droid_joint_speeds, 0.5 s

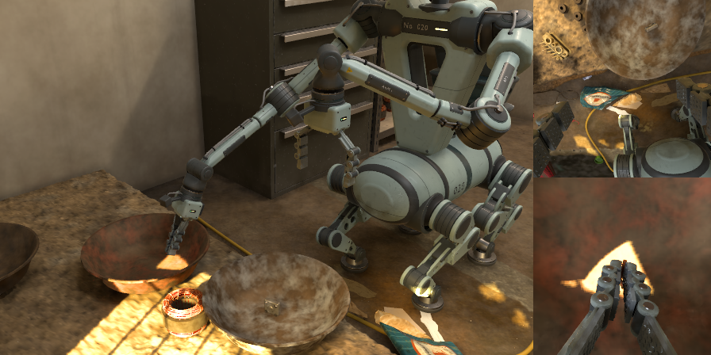R joints 43 23 -40 35 37 -45 17, 727 -373 213, 41 -9 -91, -21 -98 0, 4. L joints 66 18 -49 79 59 -115 45, 625 102 564, 0 0 -100, 0 -100 0, 116. Torso joints 38. Camera 1383 747 1025, -61 -67 -42, -73 68 -1

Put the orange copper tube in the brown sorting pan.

[0.12, -0.16, 0.03, -0.44, 0.08, 0.20, -0.22, 1.00, 0.00, 0.00, 0.00, 0.00, 0.00, 0.00, 0.00, 0.00, 0.000]
